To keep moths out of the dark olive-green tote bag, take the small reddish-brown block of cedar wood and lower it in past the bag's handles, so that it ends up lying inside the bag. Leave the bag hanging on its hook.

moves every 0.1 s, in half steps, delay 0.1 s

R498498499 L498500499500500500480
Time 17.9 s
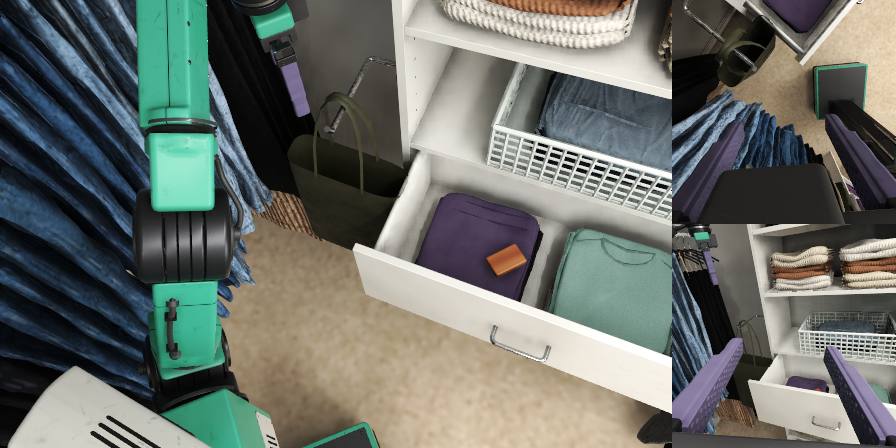C563 R517646244506511599597521492080e504707163 L466642366500600500535500406080e446618304

L506510500
L518528502501498498500
L537548504501496496500
L553564506499496496500
L563576507499496496500e531512490
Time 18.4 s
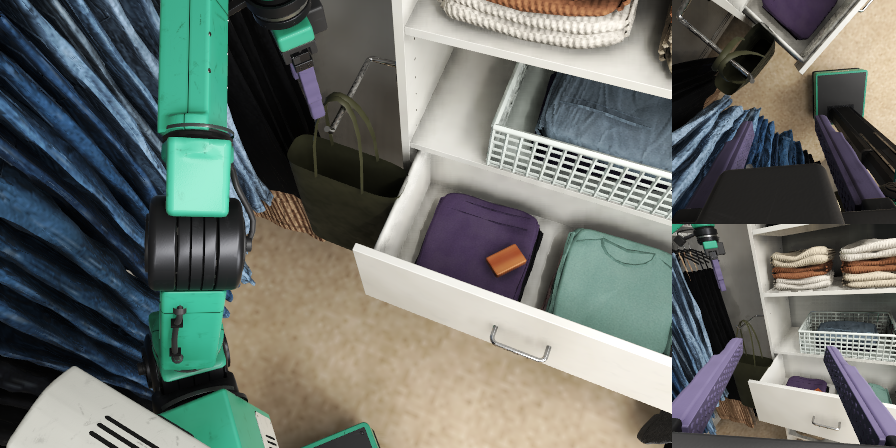C563 R517645244506511599597522492080e504707163 L472650367501600500536500407060e449619302

R498500499 L568580507499496496500e530514493
L569580503498496495500
L569578503498494493500
L570578501498494493500
L570580501498496495500
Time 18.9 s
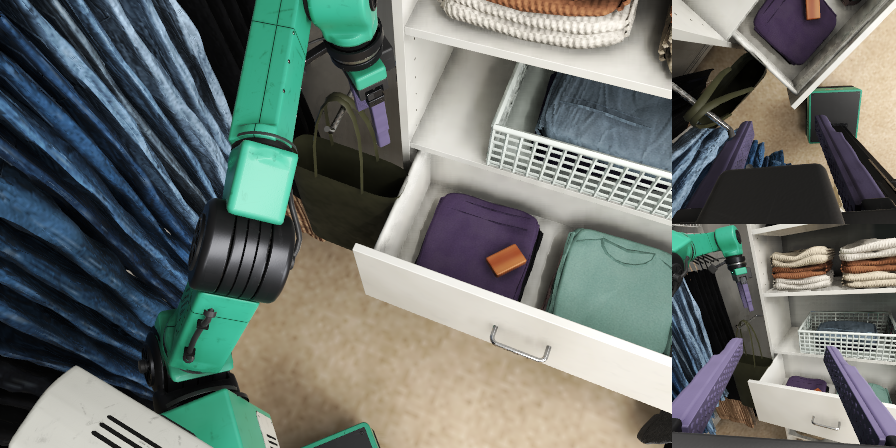C563 R517646244506511599597522492080e504707163 L491672368505600498540496409060e459623301

L568582500496496494500e530526517
L568582500496494494500e528528518
L566584500498496493500e530532517
L562586498498496493500
L561586496499496491500
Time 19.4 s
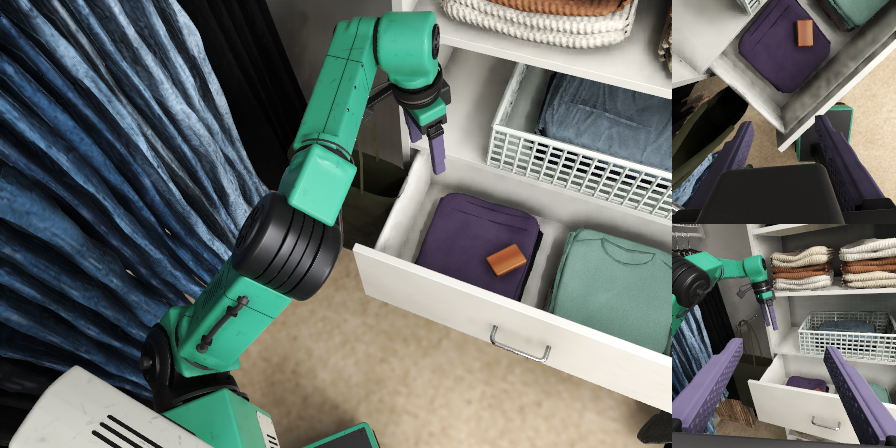C563 R517646244506511599597522492080e504707163 L509693368509600495543492410060e468631305

L558588497501498492500
L556590496501498492500
L554590496501498490500
L550592496501498490500
L546594495503500491500e534560499
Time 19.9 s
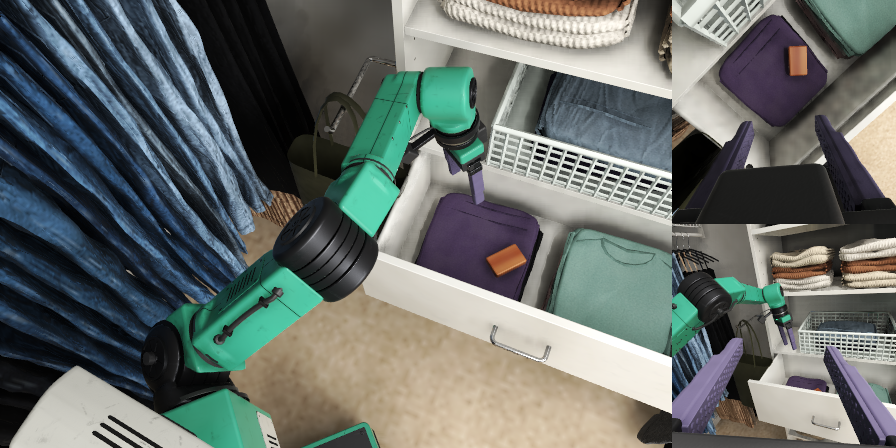C563 R517646244506511599597522492080e504707163 L526721367515599495545488412060e476643309

L544596494506500489500e536566494
L541598491507500487500e530564493
L537598490507500487500e524564491
L534598488507502487500e522570491
L531598485508502488500e517566489
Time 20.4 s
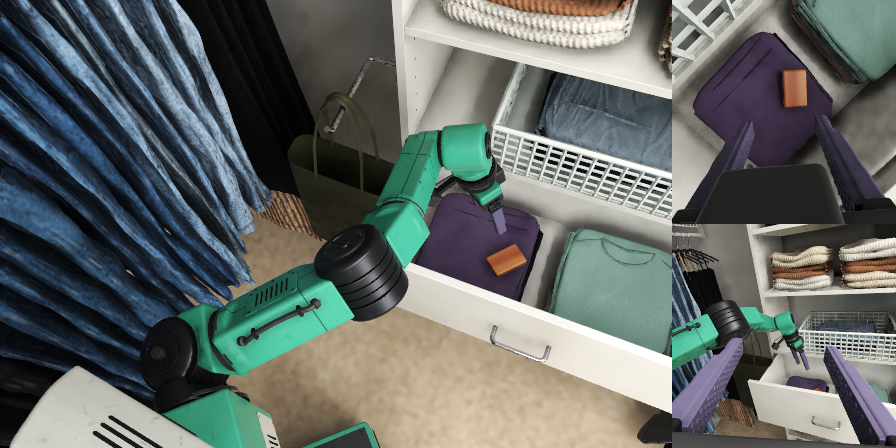C563 R518646244506511599597522492080e504707163 L537745365523597498545488411060e484659308

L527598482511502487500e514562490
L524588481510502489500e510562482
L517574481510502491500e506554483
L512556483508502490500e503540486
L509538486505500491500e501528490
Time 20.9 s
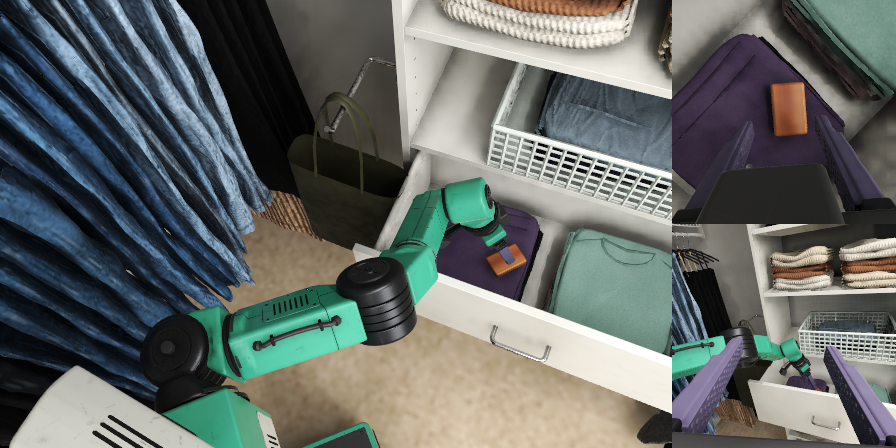C563 R517646244506511599597522492080e504707163 L544772360532595505542490410060e487676305

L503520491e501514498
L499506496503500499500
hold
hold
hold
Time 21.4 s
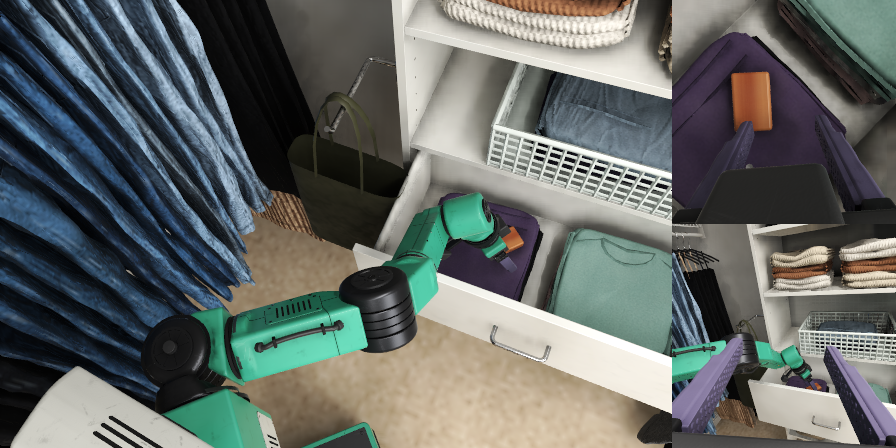C563 R517646244506511599597522492080e505707163 L545776359534594507542492410060e488679303

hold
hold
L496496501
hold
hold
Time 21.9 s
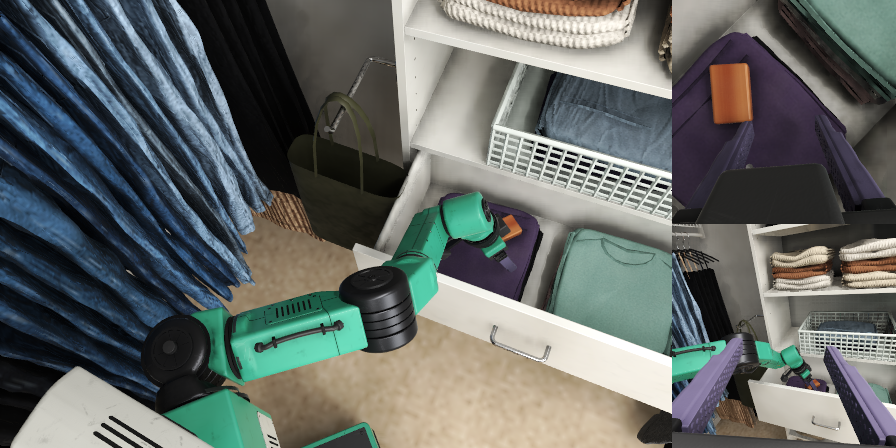C563 R517646244506511599597522492080e505707163 L545776359534594507542492410060e488679303

L497500503500500500510
L495504521505502498500e497518508
L496508543510502497500e493532514
L495512562513502494500e488544523
L495518570515502493500e483552530
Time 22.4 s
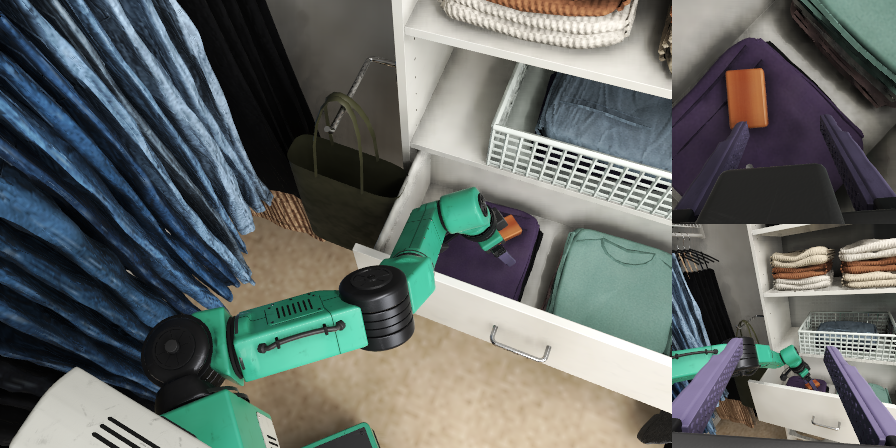C563 R517646244506511599597522492080e504707163 L544777363535593510541494409070e487682305

L499528552
L503534527505500498500
L503532510
L504524501
L501512498
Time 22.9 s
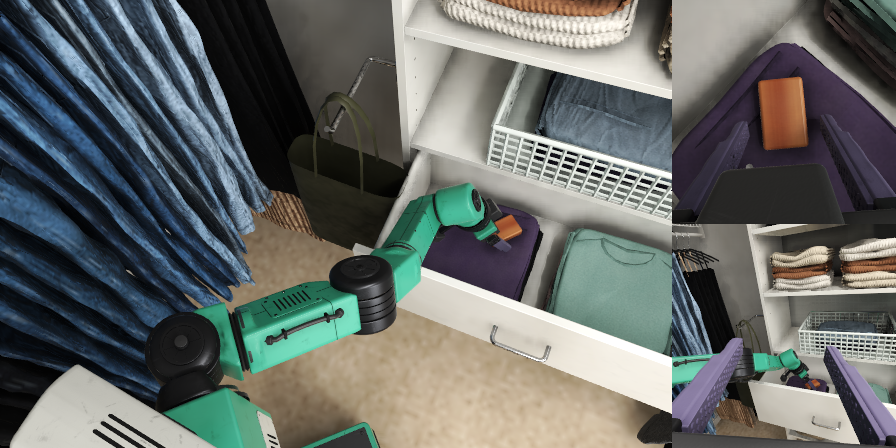C563 R517646244506511599597522492080e504707163 L545786375538591516540500408070e482694313

L498502499
hold
L496498499501500498460
L496498499501500498460
L498496499500500500460
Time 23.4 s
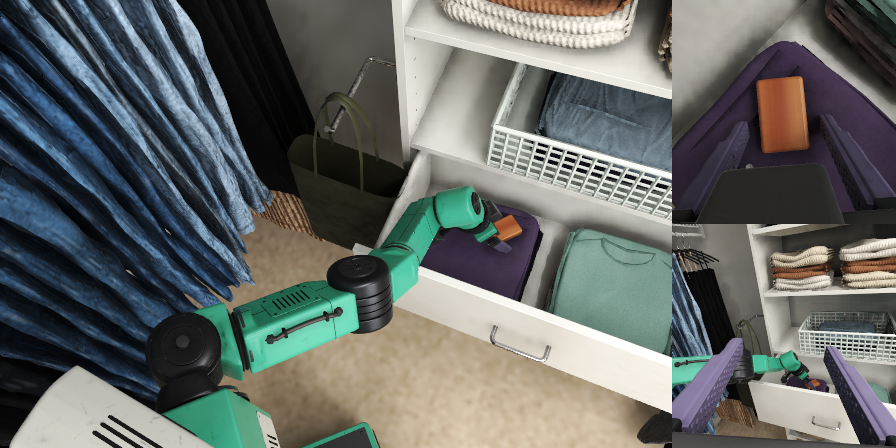C563 R517646244506511599597522492080e504707163 L545787375539591517540500408070e480696314

L498496499500500500460
L496498499500500500490
L497498497500500500490
L497496497500500500490
hold
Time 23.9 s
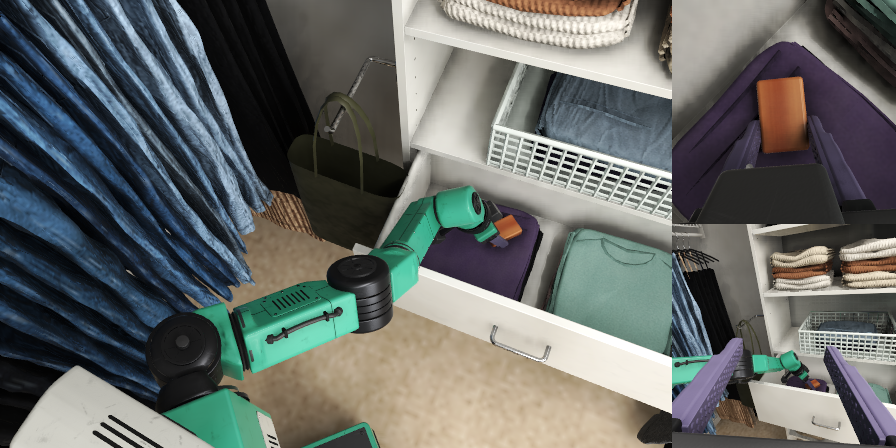C563 R517646244506511599597522492080e504707163 L545787375539591517540500408044e480696314

hold
L498498499
hold
hold
hold
hold
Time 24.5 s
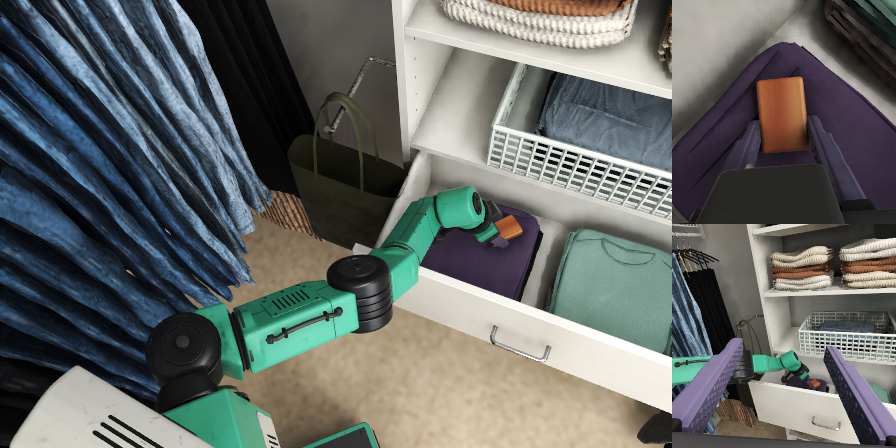C563 R517646244506511599597522492080e504707163 L545787375539591517540500408044e480696314

hold
L494496498
hold
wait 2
L494478498500504506500
L488456498502508513500
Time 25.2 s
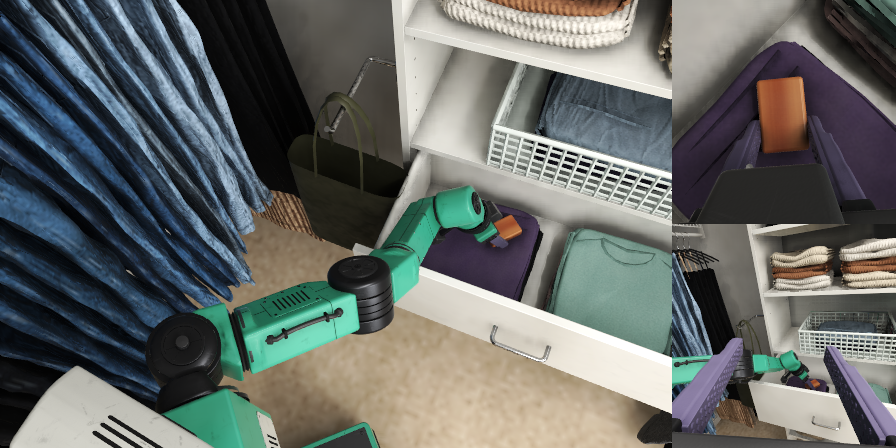C563 R517646244506511599597522492080e504707163 L545787375539591517540500408044e481696314

L477440498501514522500
L466430501502518526500
L454428503500518530500
L449430506501518532500
L445432506501520534500
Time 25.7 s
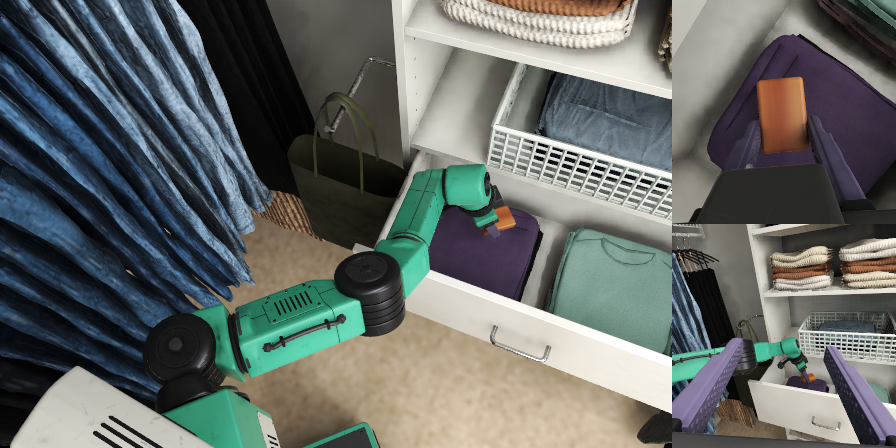C563 R517646244506511599597522492080e504707163 L539772375523596514527508404044e485685311

L442434507501520534500
L442436509501518532500
L442438509501518532500
L441436511501520534500
L440436513501520534500
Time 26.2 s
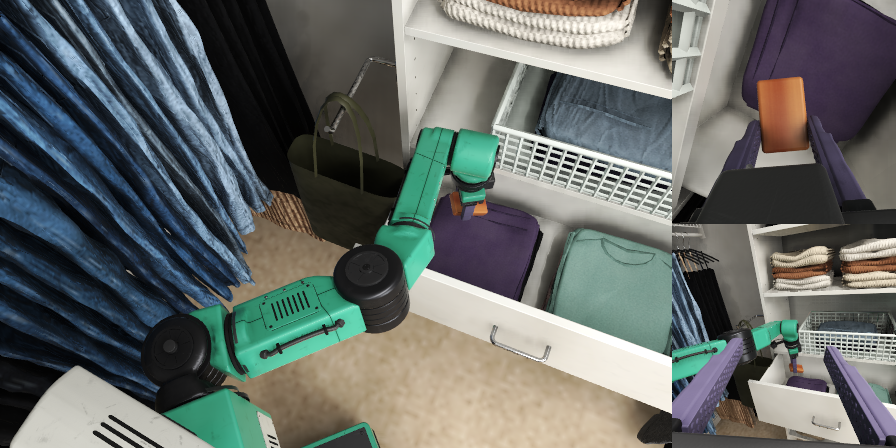C563 R517646244506511599597522492080e504707163 L525754378496599514506514401044e486676309

L440436515501520532500
L442436514501520532500
L442434514501518532500
L443438516501518532500
L450446514503516529500
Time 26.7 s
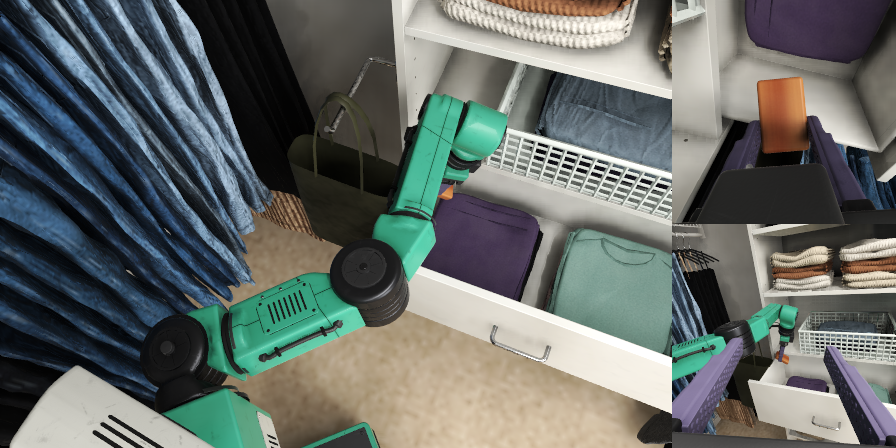C563 R517646244506511599597522492080e504707163 L511739382473594518486515402044e486671309

L460454511502512524500
L471466509500510517500
L479478505500506511500
L487488502500502506500
hold
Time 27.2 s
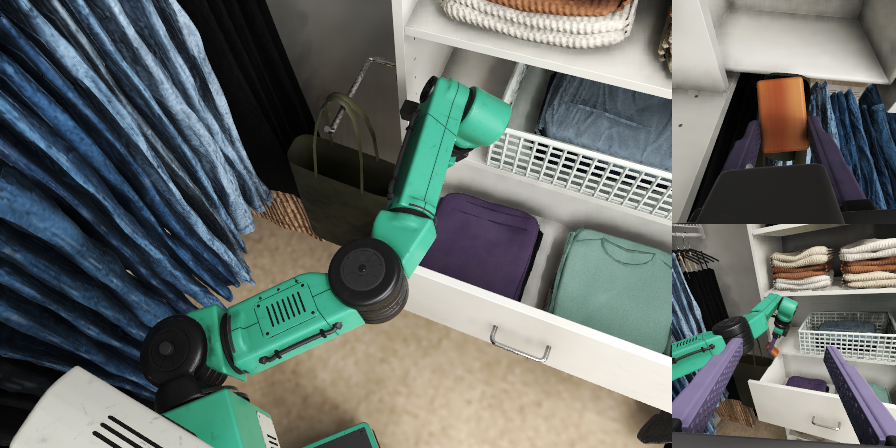C563 R517646244506511599597522492080e504707163 L501726385455586524471511405044e486669309

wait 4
L498500499
hold
hold
hold
L478508507501504504500
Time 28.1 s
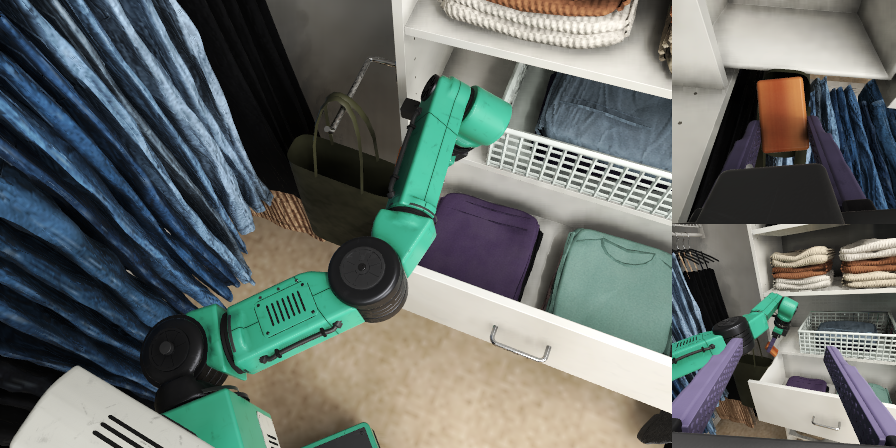C563 R517646244506511599597522492080e504707163 L500726385454586524470510405044e486670309

L461518514501508509500
L448530520498510512500
L443542523498510512500
L450558523497508508500e497522509
L462568517497506501500
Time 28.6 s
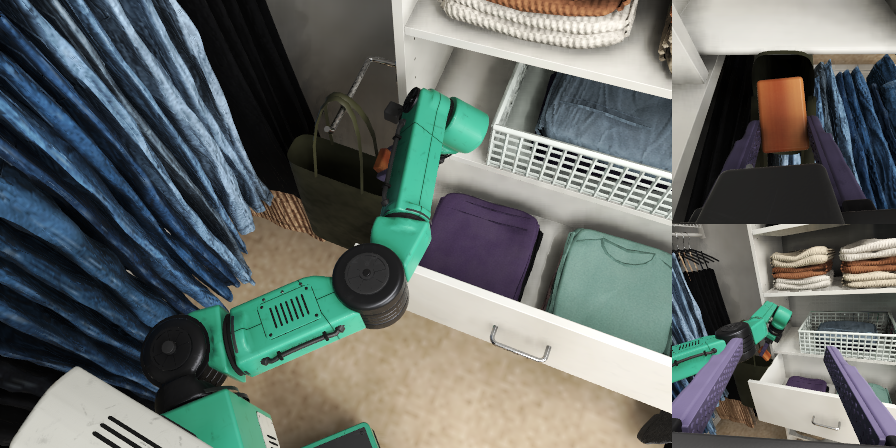C563 R517646244506511599597522492080e504707163 L489735390449582526463506407044e486673309

L475576512497502497500
L483576507498500495500
L488566504498500495500
L490554503498502495500
L490546503498500495500
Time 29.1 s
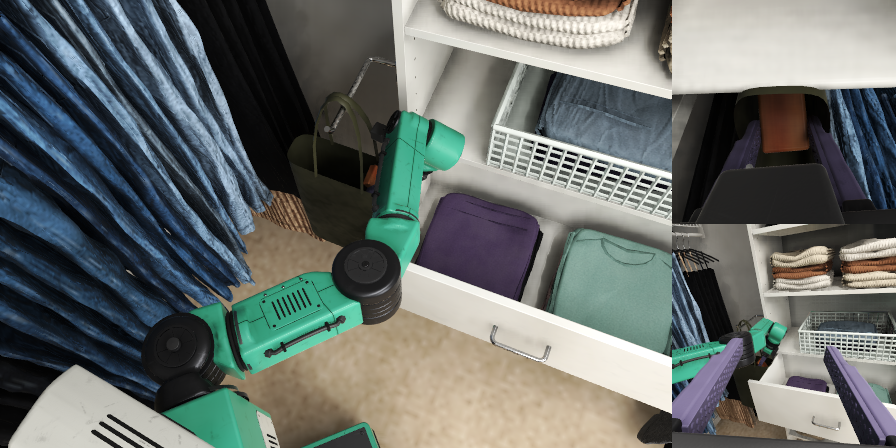C563 R517646244506511599597522492080e504707163 L484754393451584524462504408044e484681313

L492542504498500495500
L492536504
L493528502499500497500
L496512501
hold
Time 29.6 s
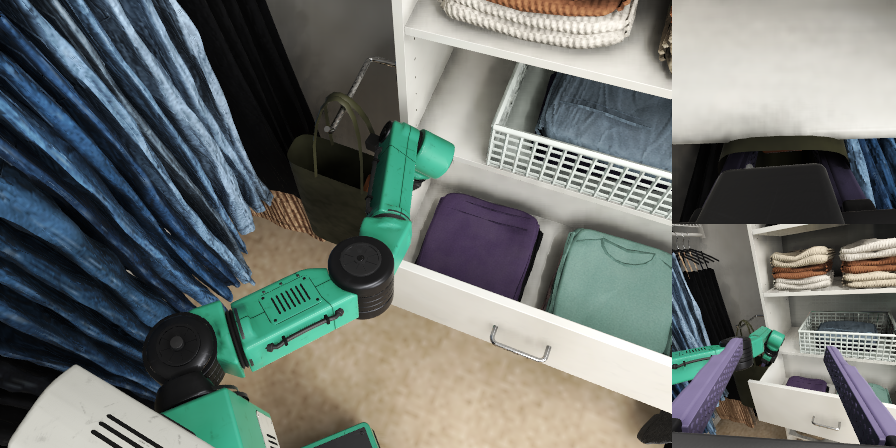C563 R517646244506511599597522492080e504707163 L482765394453585523462503408044e482686317

L499498497
hold
L499498497500500500514
L498498499500500500507
hold
hold
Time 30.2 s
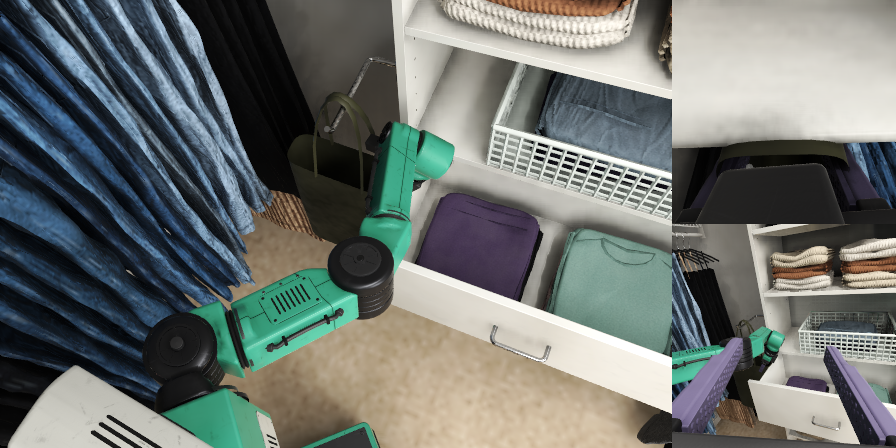C563 R517646244506511599597522492080e504707163 L483765394453585523462504408055e482687317

hold
hold
L497494497
L501478496502500501500
L505458493501500503500
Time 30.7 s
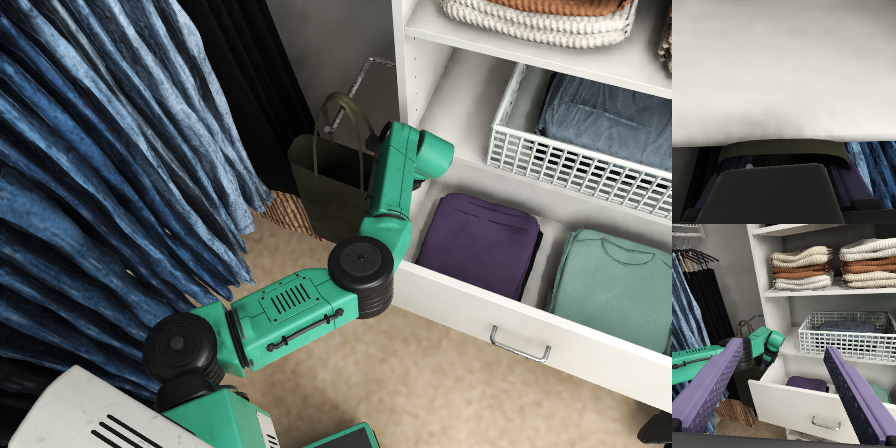C563 R517646244506511599597522492080e504707163 L482765394453585523462503408051e482686317

L505444491502500505500
L507434492502500505500
L510418491504500506500
L515406488504500506500
L526402481505498504500e509456486
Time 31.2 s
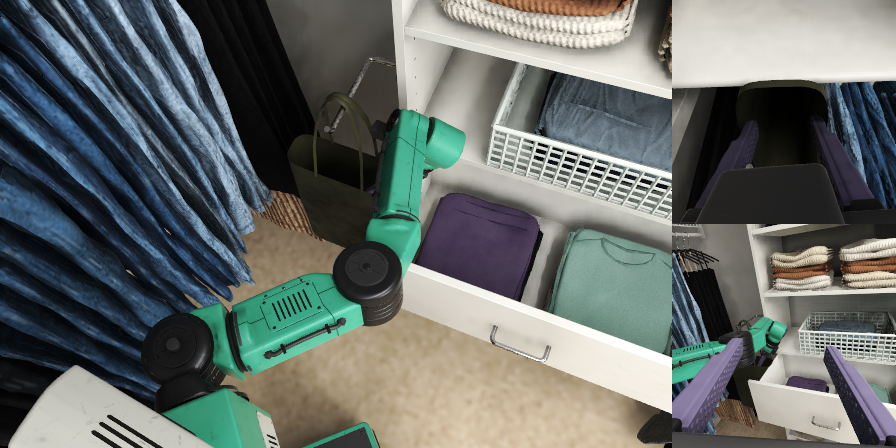C563 R517646244506511599597522492080e504707163 L485749392450583525461505408051e485680311

L537410479504494499512
L547432476503492492500
L551456475500492487529
L543474479500492489500
L528486486500494494500
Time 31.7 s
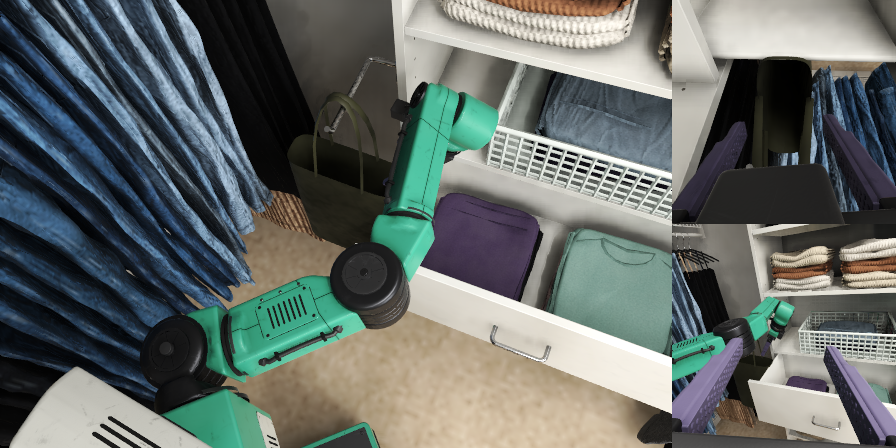C563 R517646244506511599597522492080e504707163 L496728387453584526466509407080e486670308

L511494493
hold
L496498499501500498500
hold
hold
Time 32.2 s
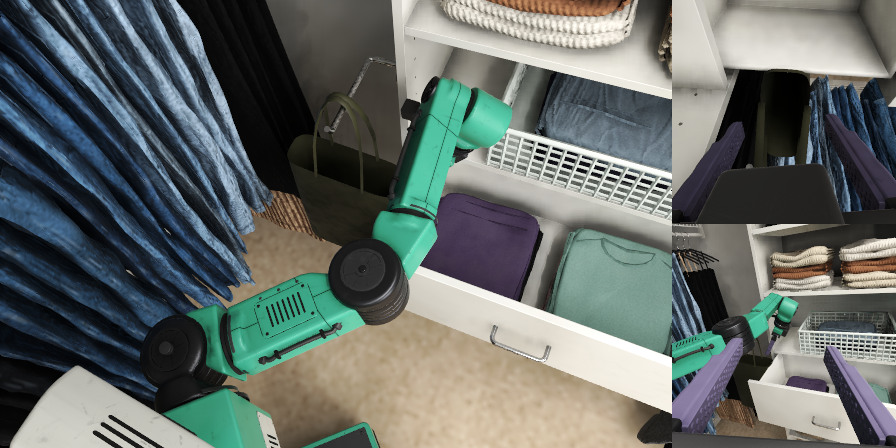C563 R517646244506511599597522492080e504707163 L500726385454585525469511406080e486669308

hold
hold
hold
hold
hold
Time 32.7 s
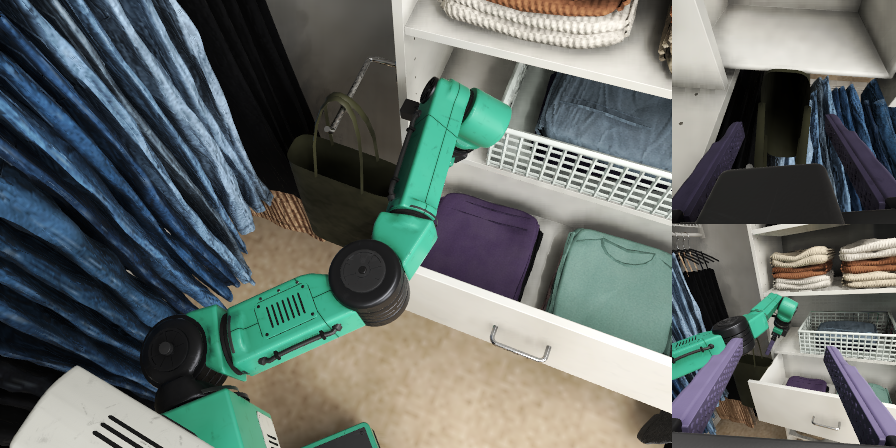C563 R517646244506511599597522492080e504707163 L500726385455586525469511406080e486669308

hold
hold
hold
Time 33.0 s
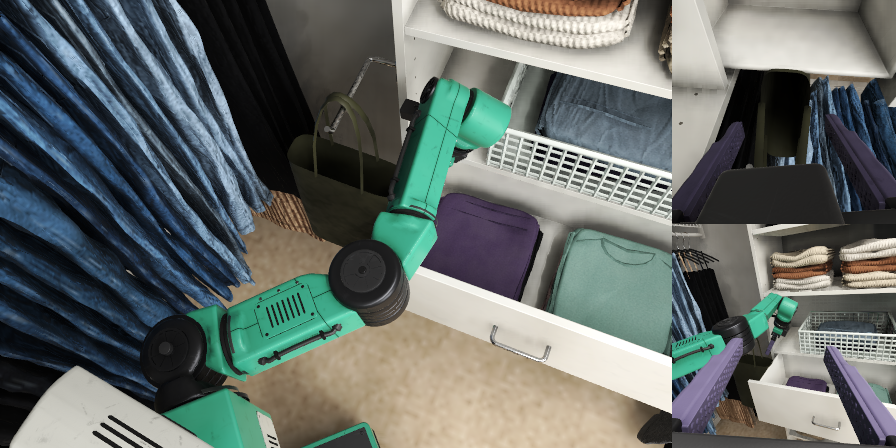C563 R517646244506511599597522492080e504707163 L500726385455586525469511406080e486669308

L498498499
done
